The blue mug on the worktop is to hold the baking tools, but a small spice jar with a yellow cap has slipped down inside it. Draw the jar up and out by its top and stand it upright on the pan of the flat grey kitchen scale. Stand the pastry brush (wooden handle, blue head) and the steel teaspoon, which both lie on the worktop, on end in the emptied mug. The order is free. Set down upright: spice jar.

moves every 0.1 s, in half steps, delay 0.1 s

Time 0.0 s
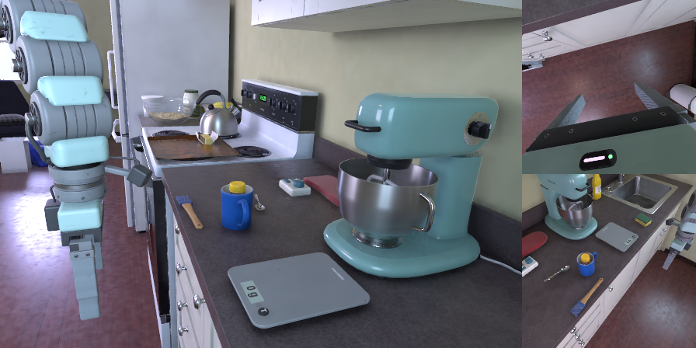C518 R437586360500600500536500407110e406481393

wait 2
R504498499500504500500
R508494499498510501500
R515492499496516499500
R522488503496520499500e515512529
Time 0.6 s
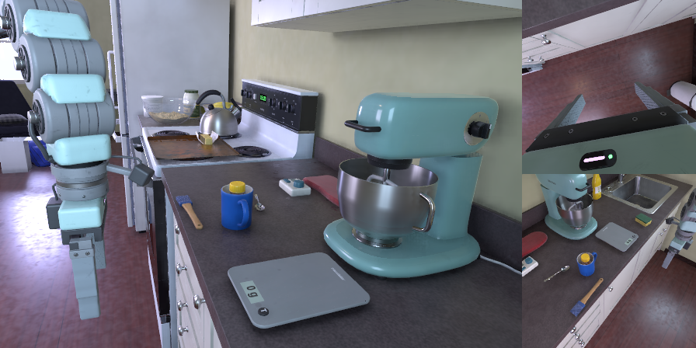C518 R439585359500600499529499404110e407482395

R532482506494526500500e524514536
R544476510492530496500e523512541
R554474519492530494500e524514549
R562470531491532493500e527518556
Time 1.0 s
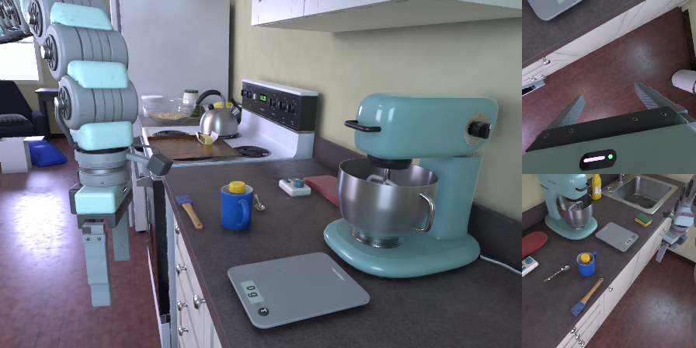C518 R447580362502600494508494401110e412484403

R574466548493532492500e529522564
R584464561494530489500
R589464581495526487500
R589462600496522484500
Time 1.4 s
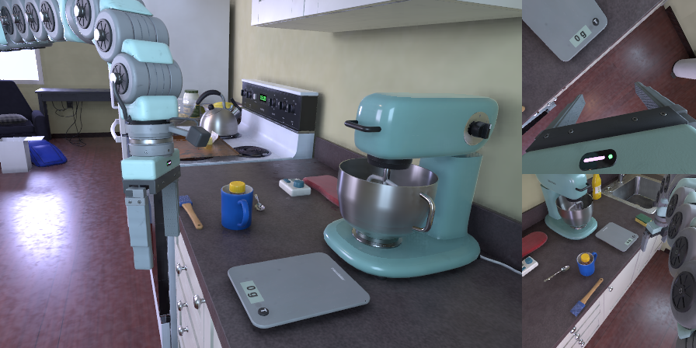C518 R465573376508599489485490402110e418486418

R582466617499518485500
R576472634502514487500
R565476645504510488500
R550482650506508492500
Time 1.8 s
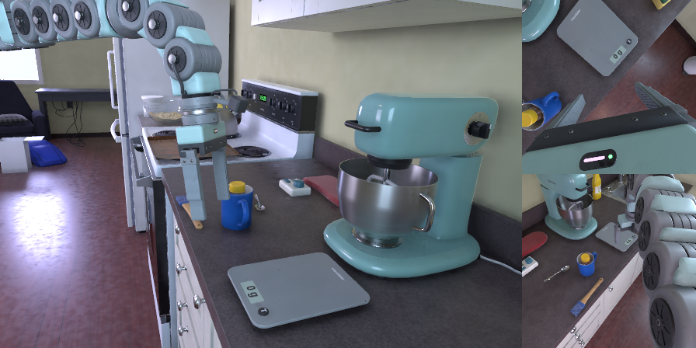C518 R481566405516598489473494404110e421484438

R534488647506504494500
R519494642504500494500
R508498629505500496500
R500500613504498499500
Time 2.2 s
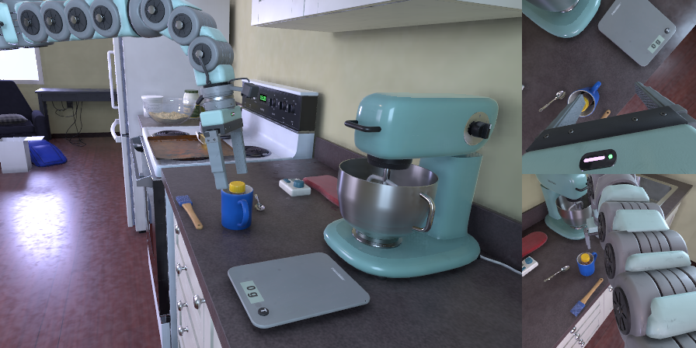C518 R485564435520598492471498404110e418483458

R496502591
R494504566503498501500
R495502538
R497500516
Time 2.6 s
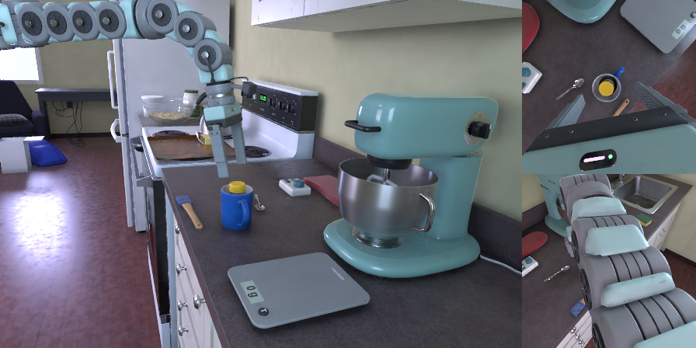C518 R484565450520598494472500404110e416483467

Re491652429
Re497668408
hold
hold
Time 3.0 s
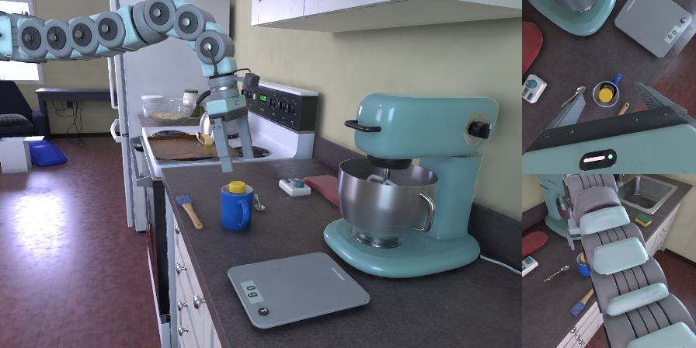C518 R488560446523597493466501406110e417495460

hold
hold
hold
hold
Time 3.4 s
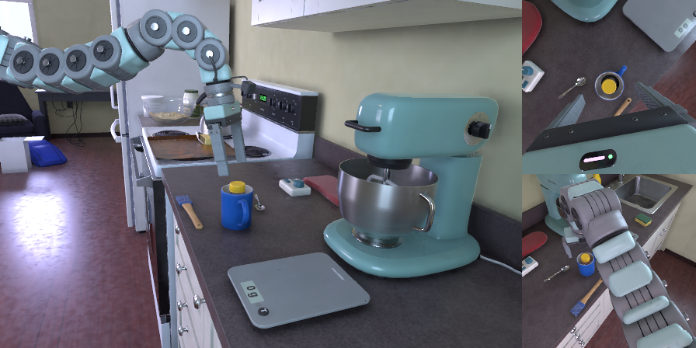C518 R483565451520598494472500404110e416504456

R500504500500500500460
R504514499500500494460
R510528499499502490460
R514540497495504487500e482548485
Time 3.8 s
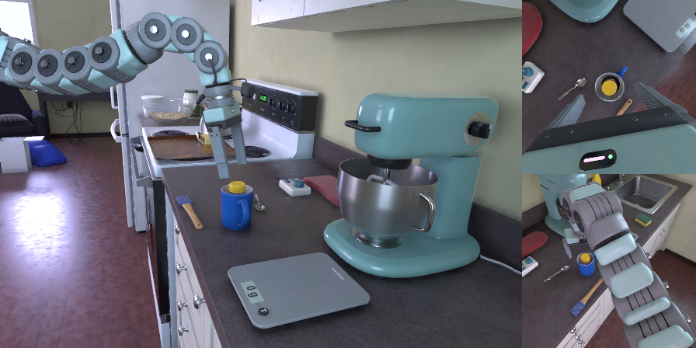C518 R484568450523597493471500404108e414507455

R518542502495502485460e479558478
R512538498495502487460e482550479
R511522500499502490462
R507510502
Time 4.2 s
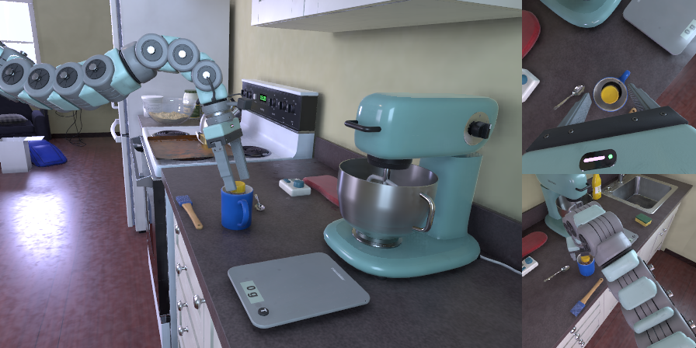C518 R488575450532594490470500405072e411517452

hold
hold
R499502498499500498460
R500502500500500500460
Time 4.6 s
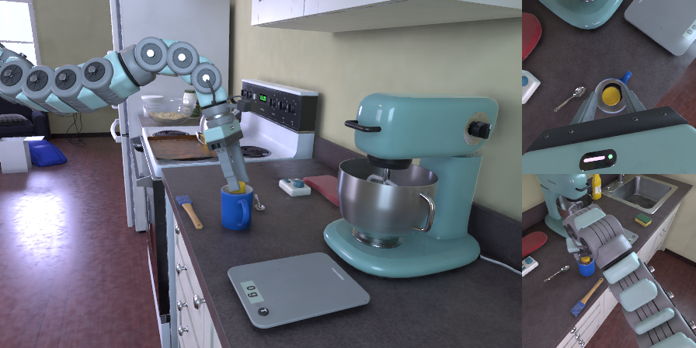C518 R488576450533594490470500405044e410517451

R498500501500500500460
R501498502500500500490
R499500498500500500490
R501498502500500500490
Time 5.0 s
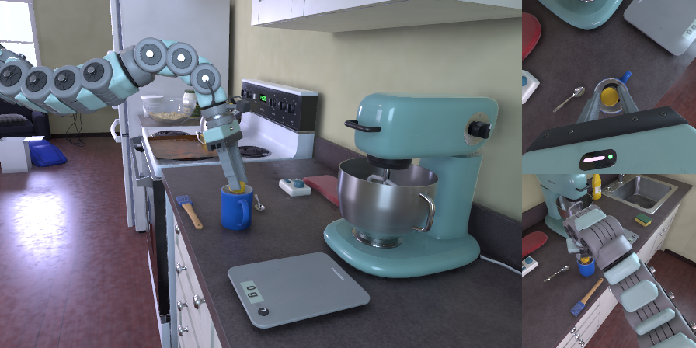C518 R488576451533594490470500405038e411517451

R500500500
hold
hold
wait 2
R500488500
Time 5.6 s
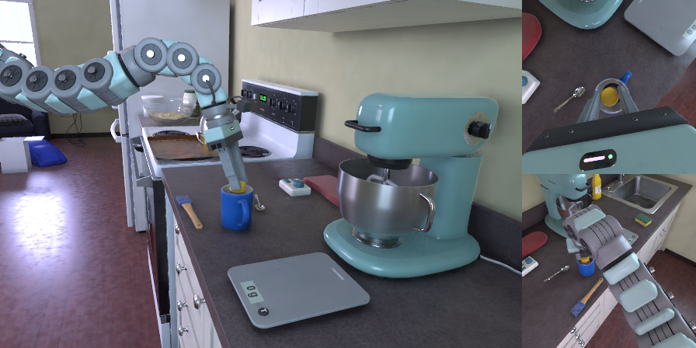C518 R488576451532594490470500405038e411517452

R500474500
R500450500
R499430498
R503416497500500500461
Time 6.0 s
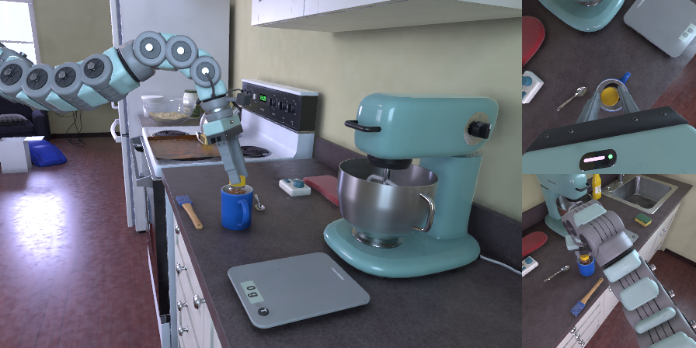C518 R487568451533594490470500405039e411512452

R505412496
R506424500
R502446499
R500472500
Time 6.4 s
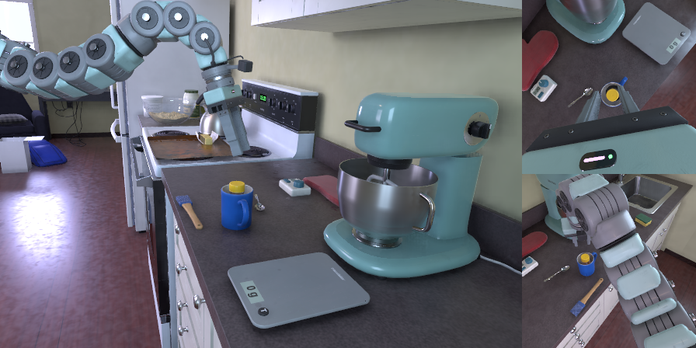C518 R488552450533594490470500405039e414502454

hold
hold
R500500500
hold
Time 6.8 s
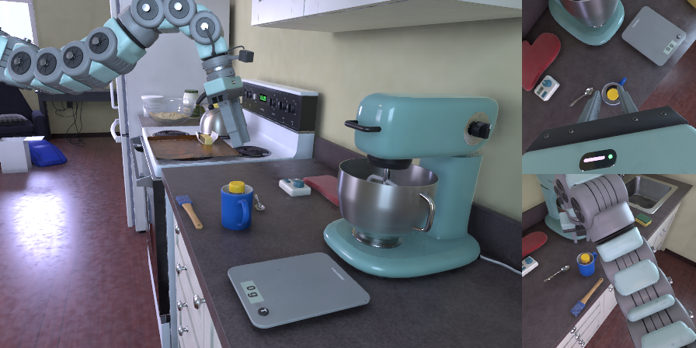C518 R488549450532594490469500405027e414501455

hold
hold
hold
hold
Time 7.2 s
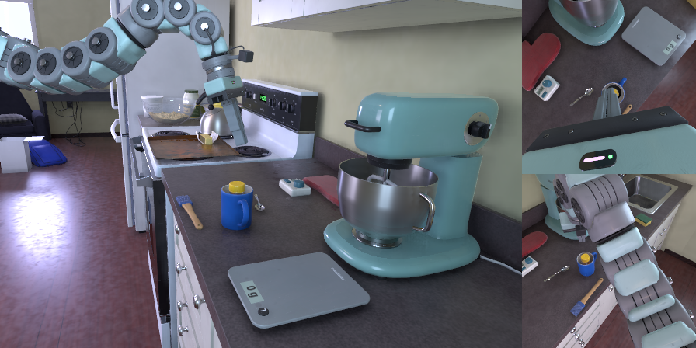C518 R488549450533594490470500405000e414501455

R498508501500500500540
R494520502500500500540
R491538503500500500540
R491552503500500500540
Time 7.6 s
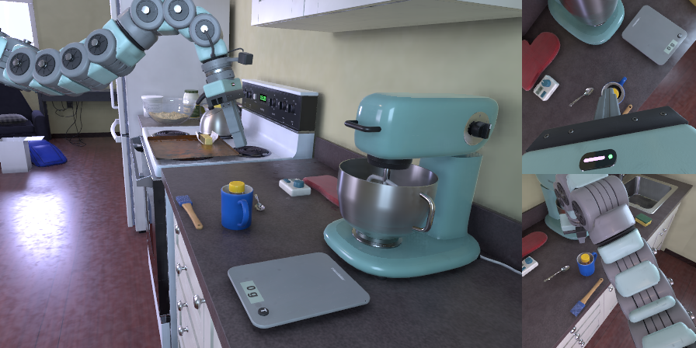C518 R487552451533594490470500405000e413504453

R488558502500500500540e487548475
R487560500500500500540e487552471
R494552500500500500535
R499542504
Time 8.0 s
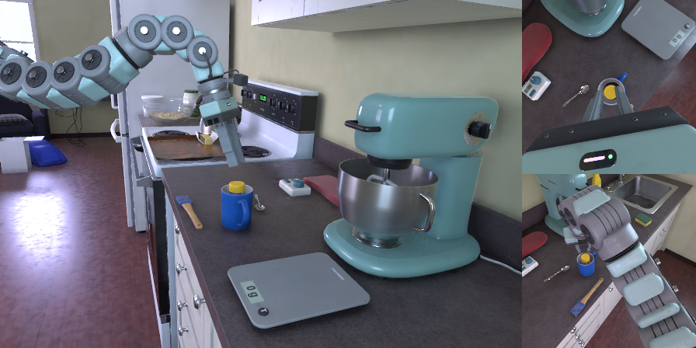C518 R485565451532594489469500405036e411514449

R499526504
R501512502
hold
hold
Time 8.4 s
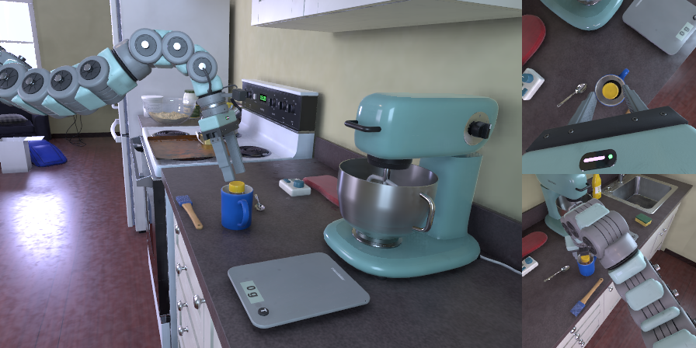C518 R485570452532594489470500405058e410516449

hold
hold
R505516496
R513530493500500500492
R511530496
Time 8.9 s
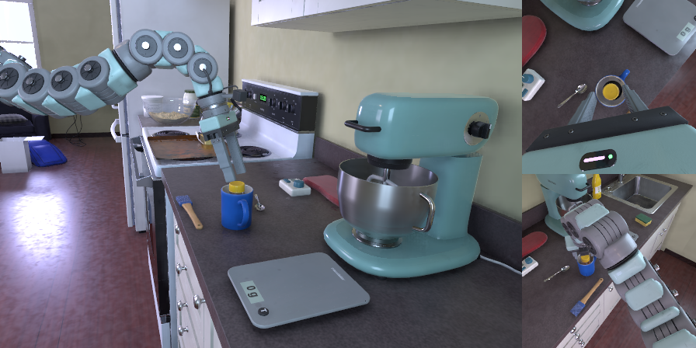C518 R486572451533594489470500405058e411518450

R508524499
R504514501
R503504501
hold
